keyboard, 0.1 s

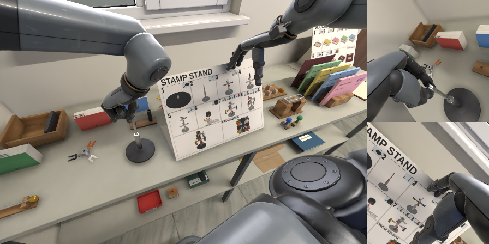R 196 243 457, 0 100 0, -49 0 87, 96, tips 17 -13 122, 29 106 124, 6 107 125, -18 107 121. L -169 328 333, 0 100 0, 99 0 -12, 0, tips 16 -45 121, 24 -49 123, 6 -45 63, -14 -43 57. Base. Camera 510, 0 72 70, 100 0 0

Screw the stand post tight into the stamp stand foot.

L> w1 e5
